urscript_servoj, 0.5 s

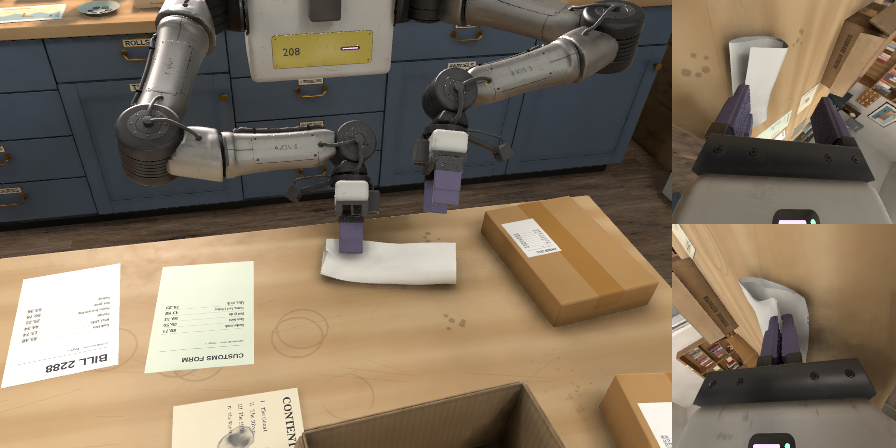R joints 74 19 -96 113 26 -98 15, 511 -26 878, 71 -13 -69, -68 13 -73, 2. L joints 92 42 -100 124 41 -65 -8, 535 110 972, 68 -22 -70, 69 -14 71, 76. Torso joints 280. Base. Camera 1201 -194 1503, -76 16 -63, 19 98 1
servoj([1.2829, 0.3352, -1.6816, 1.9744, 0.4573, -1.7185, 0.2559]) # right
rq_move(249) # right
servoj([1.6015, 0.7354, -1.7518, 2.1575, 0.7188, -1.1398, -0.1468]) # left
rq_move(49) # left
set_torso([0.280])
set_base([0.000, 0.000, 0.0000])

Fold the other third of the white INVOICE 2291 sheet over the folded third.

servoj([1.2753, 0.3360, -1.6851, 1.9724, 0.4611, -1.7129, 0.2578]) # right
rq_move(255) # right
servoj([1.7731, 0.5446, -1.8447, 1.7548, 1.4507, -1.1201, -1.2510]) # left
rq_move(218) # left
set_base([0.000, 0.000, 0.0001])
